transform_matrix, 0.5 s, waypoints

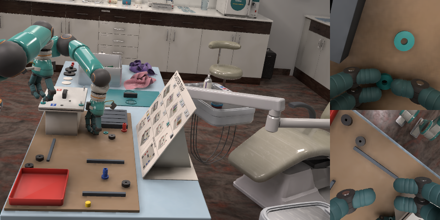R 353 -90 200, 1 -1 -100, -64 77 -1, 19, tips 0 -19 130, 12 17 131, -12 17 131. L 521 59 12, -10 1 -99, 35 -94 -5, 10, tips 0 15 129, 12 -13 130, -12 -11 131. Base. Camera 571 -1431 720, 14 92 -37, 99 -11 10
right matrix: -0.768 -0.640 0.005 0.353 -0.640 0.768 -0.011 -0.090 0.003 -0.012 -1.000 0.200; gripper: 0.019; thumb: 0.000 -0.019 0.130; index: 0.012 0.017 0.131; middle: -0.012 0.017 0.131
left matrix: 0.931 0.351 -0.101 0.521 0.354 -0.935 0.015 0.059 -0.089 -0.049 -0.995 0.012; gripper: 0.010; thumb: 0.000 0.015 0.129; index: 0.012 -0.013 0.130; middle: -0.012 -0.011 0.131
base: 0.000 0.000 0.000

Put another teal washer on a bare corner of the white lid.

right matrix: -0.768 -0.640 0.011 0.353 -0.640 0.768 -0.018 -0.090 0.003 -0.021 -1.000 0.200; gripper: 0.020
left matrix: 0.931 0.351 -0.101 0.526 0.354 -0.935 0.014 0.059 -0.089 -0.049 -0.995 0.063; gripper: 0.000; thumb: 0.000 0.009 0.125; index: 0.012 -0.007 0.127; middle: -0.012 -0.004 0.127
base: 0.000 0.001 -0.001
